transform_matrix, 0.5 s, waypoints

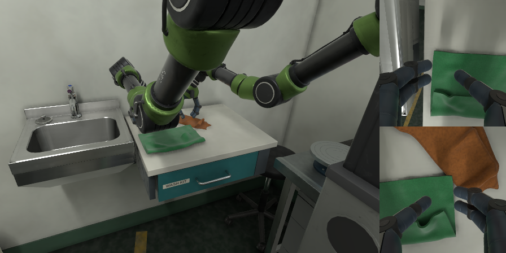R 686 -6 894, 4 -3 -100, 0 -100 3, 32, tips 0 -25 145, 12 24 147, -12 24 146. L 686 205 895, 4 3 -100, 0 -100 -3, 32, tips 0 25 145, 12 -24 146, -12 -24 146. Base. Camera -207 390 1337, 81 -37 -46, -40 -92 4
right matrix: 0.999 0.000 0.038 0.686 0.001 -1.000 -0.025 -0.006 0.038 0.025 -0.999 0.894; gripper: 0.032; thumb: 0.000 -0.025 0.145; index: 0.012 0.024 0.147; middle: -0.012 0.024 0.146
left matrix: 0.999 -0.001 0.045 0.686 -0.003 -1.000 0.029 0.205 0.045 -0.029 -0.999 0.895; gripper: 0.032; thumb: 0.000 0.025 0.145; index: 0.012 -0.024 0.146; middle: -0.012 -0.024 0.146
base: 0.000 0.000 0.000

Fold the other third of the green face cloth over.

right matrix: 0.998 0.029 -0.050 0.693 0.027 -0.999 -0.042 0.022 -0.051 0.041 -0.998 0.841; gripper: 0.031
left matrix: 0.999 0.024 -0.049 0.688 0.026 -0.999 0.038 0.201 -0.048 -0.039 -0.998 0.842
